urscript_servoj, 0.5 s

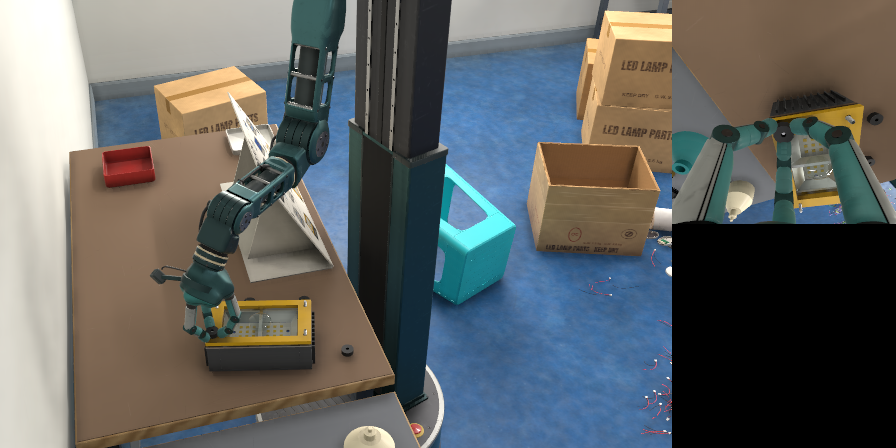R joints -28 9 85 -9 -54 -167, 455 184 96, 0 -1 -100, -96 -30 0, 18, tips 0 -18 152, 15 9 152, -15 9 152. Torso joints 844. Base. Camera 867 1204 1117, -46 -67 -58, -83 56 0
servoj([-0.4904, 0.1485, 1.4820, -0.1571, -0.9507, -2.9085])
rq_move(224)
set_thumb([0.000, -0.018, 0.152])
set_index([0.015, 0.009, 0.152])
set_middle([-0.015, 0.009, 0.152])
set_torso([0.844])
set_base([0.000, 0.000, 0.0000])

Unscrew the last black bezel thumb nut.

servoj([-0.5639, 0.1866, 1.4370, -0.4840, -1.1071, -2.3339])
rq_move(209)
set_thumb([0.000, -0.023, 0.152])
set_index([0.019, 0.011, 0.153])
set_middle([-0.019, 0.011, 0.152])
set_base([0.000, 0.000, -0.0001])
